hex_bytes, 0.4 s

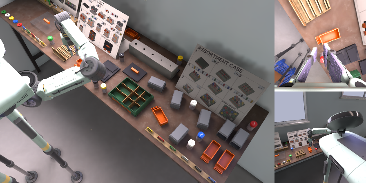R -390 1004 962, 1 100 0, 94 0 35, 19. Base. Camera 1143, 0 83 56, 100 0 0

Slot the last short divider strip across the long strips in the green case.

C764F982C7FA7EE4F6D76800800800
